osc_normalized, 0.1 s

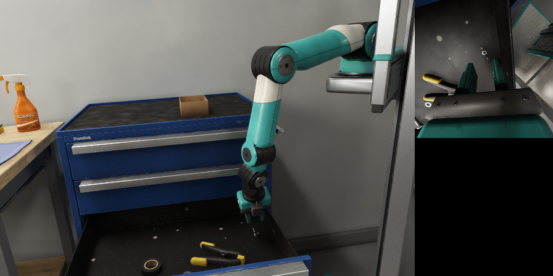R 445 198 91, 16 -32 -93, -74 -67 11, 32. Camera 25 980 639, 58 -76 -30, -81 -59 -5

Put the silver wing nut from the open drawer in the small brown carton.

[0.002, -0.002, -0.011, 0.000, 0.000, 0.000, 0.32]
